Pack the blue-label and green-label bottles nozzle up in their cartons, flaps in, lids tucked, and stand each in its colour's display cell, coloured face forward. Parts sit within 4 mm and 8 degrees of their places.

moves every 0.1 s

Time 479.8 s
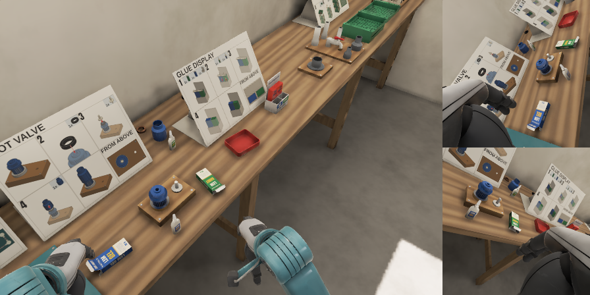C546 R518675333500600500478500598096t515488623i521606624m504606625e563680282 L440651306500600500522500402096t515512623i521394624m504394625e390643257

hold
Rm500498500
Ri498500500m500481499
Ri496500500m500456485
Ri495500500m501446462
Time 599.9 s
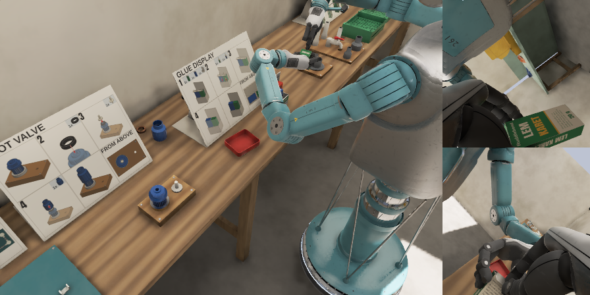C546 R584652531483595474453469418000t515541625i517552625m506543572e668622547 L582661528549514586413500549034t516479624i521430626m505429624e552670434

hold
R501501501
hold
hold
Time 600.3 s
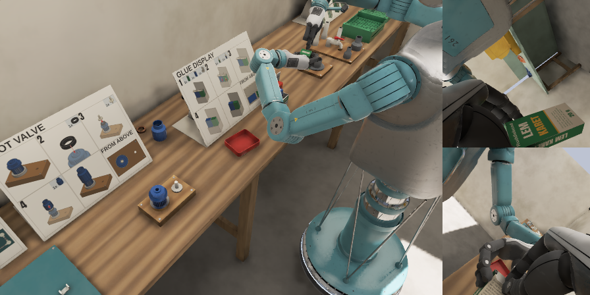C546 R584652531483595474453469418000t515541625i516552625m506543570e668622547 L582661528549514586413500549035t516479624i521430626m505429625e552670434

hold
hold
R499502501
hold
R500503500
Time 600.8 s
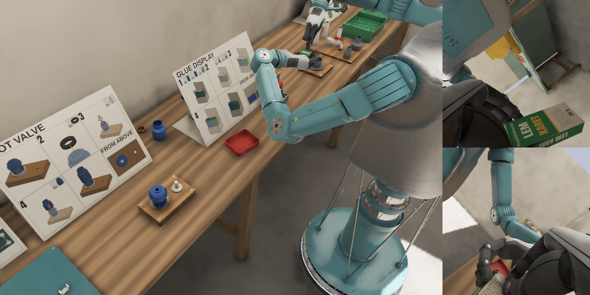C546 R584652532483595474453469418000t515541625i516552625m506543570e667622547 L582661528549514586413500549035t516479624i521430626m505429625e552669434

hold
R500503501
hold
hold
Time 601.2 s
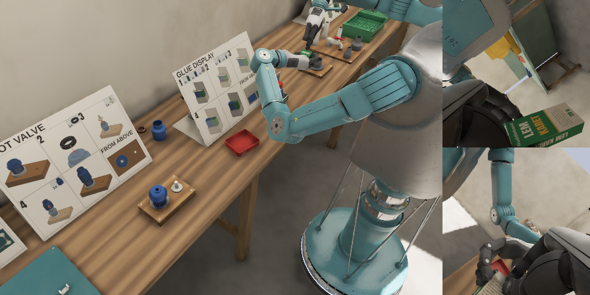C546 R584653532483595474453469418000t515541625i516553625m506543570e667622547 L582661528549514586413500549035t517479624i522430626m505429625e552670434

R500500499 Lt498487497i499510497
R500497499
R499494499
R498492498501500500500
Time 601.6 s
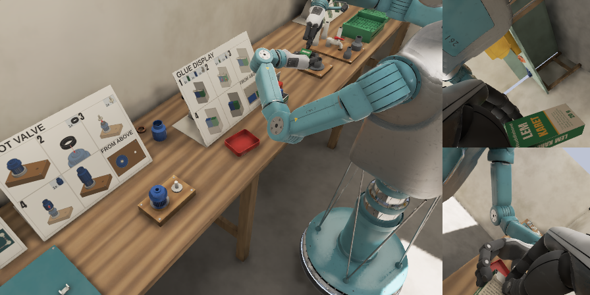C546 R584651532483595474453469417000t515541625i516553625m506543570e667621547 L582660528549514586413500549035t514479624i521430625m505429625e552669434

R498487497505500498500
R498484496509500495500
R498489497507501496500 Lt502486497i500509498
hold
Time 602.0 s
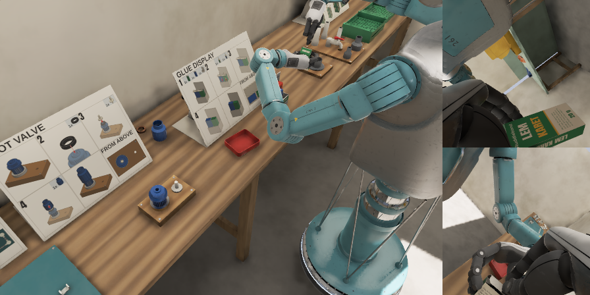C546 R583646530487598483451479415000t515541625i516553625m506543570e666616547 L582660528549514586413500549035t514479624i521430625m505429625e552669434

hold
hold
hold
hold
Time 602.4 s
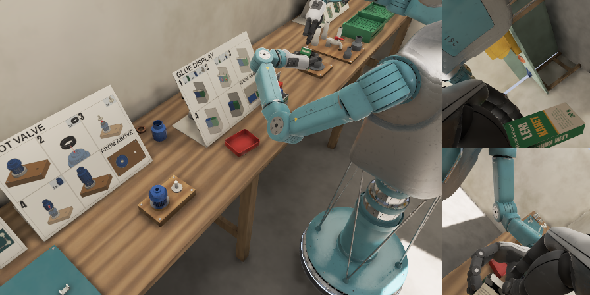C546 R583646531487598483451479415000t515541625i516553625m506543570e666616547 L582660528549514586413500549035t515479624i522430625m505429625e552669434

hold
hold
hold
hold
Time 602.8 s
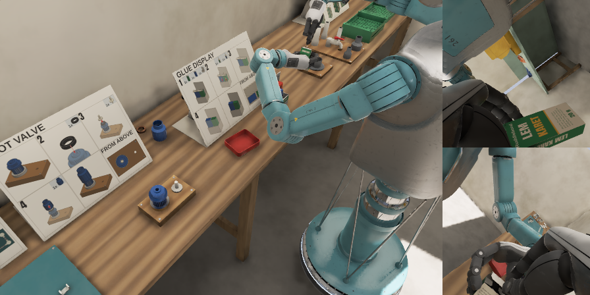C546 R583646531487598483451479416000t515541625i516553625m506543570e666616547 L582660528549514586413500549035t515479624i522430625m505429625e552669434

hold
Lt503486497i499509498
hold
hold
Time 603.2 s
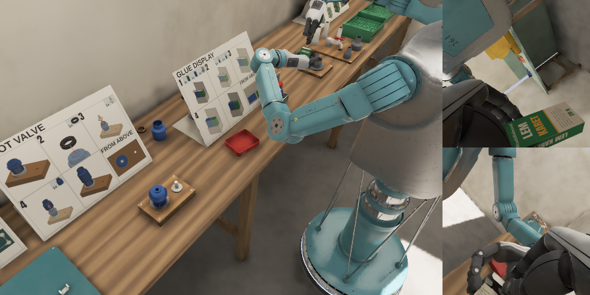C546 R583646531487598483451479416000t515541625i516553625m506543570e666616547 L582660528549514586413500549035t516479624i521430625m505429625e552669434

hold
hold
R499502494504500499500t500504499i500498499
R498504489508500499500t501498500i500503500m500500501
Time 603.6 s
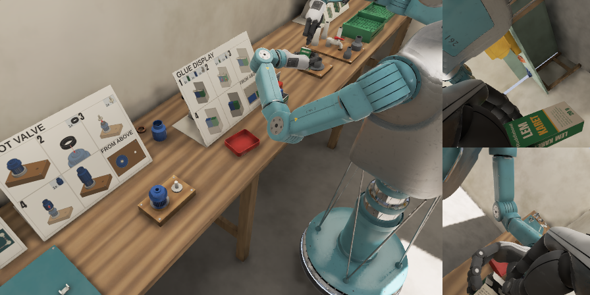C546 R583647530488598485451481415000t515542625i516553625m506543570e666615547 L582661528549514586413500549035t516479624i521430625m505429625e552669434

R498506491508500498500t500490500i499509500m500500503
R499507497506500497500t500487500i499511500m500499503e498492499
R500507501505500497500i499509500m500500502
R500505501504501497500m500501502 Lt500486497m499503499
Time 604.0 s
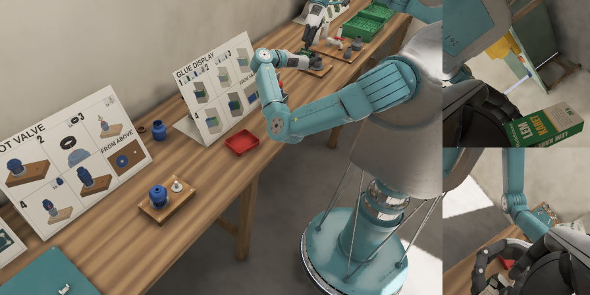C546 R582650528492600495450492414008t515530625i516563625m506543573e665613547 L582661528549514586413500549035t516479624i521430625m505429625e552670434

R500504500503501498500
R500503500503500499500m500500501
hold
hold
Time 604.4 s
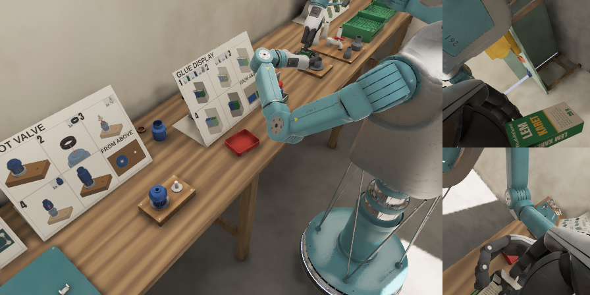C546 R583651528493600499449496414011t515528625i515565625m506544574e665612546 L582660528549514586413500549035t516479624i521430625m504429625e552670434

Rt500504500i500498500
Rt500506500i500496500
Rt500506500i500496500
Rt500505500i500495500
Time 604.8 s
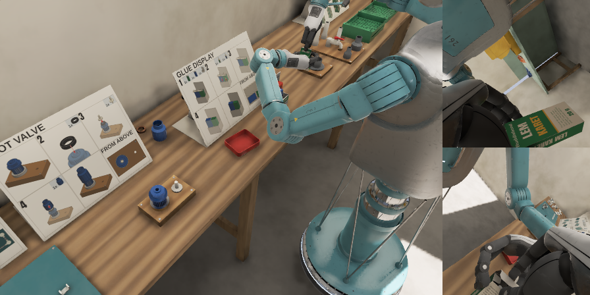C546 R583651528494600499449496414004t515533625i515562625m506543574e665612546 L582660528549514586413500549035t516479624i521430625m504429625e552670434

Rt500502499i500498499
Rt501506498i501494498m500500499
Rt500501500i500499500m499500500
Rt500504499i500496500m500500499
